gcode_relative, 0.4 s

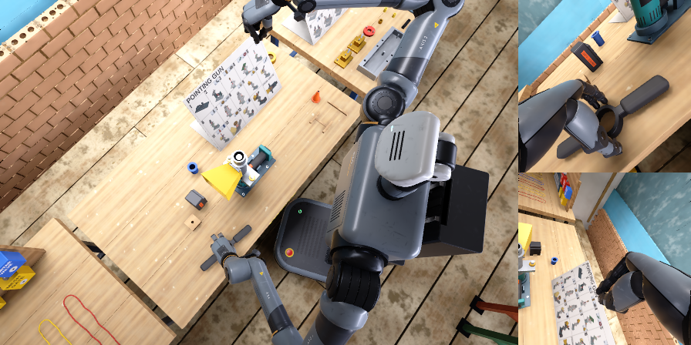R 468 -372 526, -1 0 -100, 94 35 -1, 0, tips 14 39 122, 24 48 124, 6 44 69, -13 41 61. L 425 207 18, -1 0 -100, -85 53 1, 75, tips 17 -1 124, 28 -92 124, 6 -93 124, -13 -40 66. Base. Camera 279 252 1302, 8 -28 -96, -96 -28 0

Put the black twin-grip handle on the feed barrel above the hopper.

T1 G91 G1 X0.0 Y0.0 Z0.0 A0.0 B0.0 C0.0 S0.6
T2 G91 G1 X0.0 Y0.0 Z0.0 A0.0 B0.0 C0.0 S58.4
T2 M100 (thumb) 0.1 -5.5 0.0
T2 M100 (index) -1.1 7.3 0.0
T2 M100 (middle) 0.0 6.0 0.0
